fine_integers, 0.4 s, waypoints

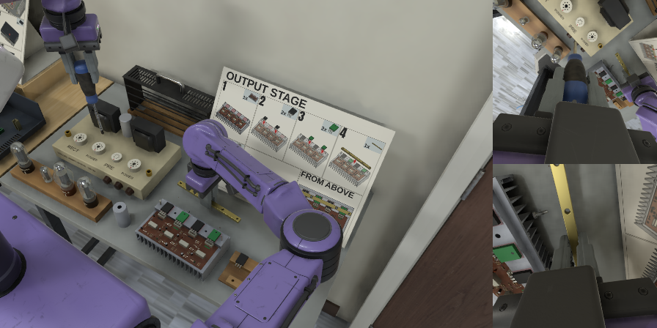R 490 35 847, 0 0 -100, 100 -3 0, 11. L 427 288 1142, 0 -1 -100, 65 -76 0, 29. Base. Camera 10 -355 1709, 55 33 -76, 56 -83 4
49049,3455,84723,22474,21904,42,1098,42661,28751,114221,29408,10904,-33,2857,0,0,0

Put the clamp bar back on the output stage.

45075,3115,89630,22211,22209,44,0,42630,28736,114249,29409,10904,-25,0,8,-6,2
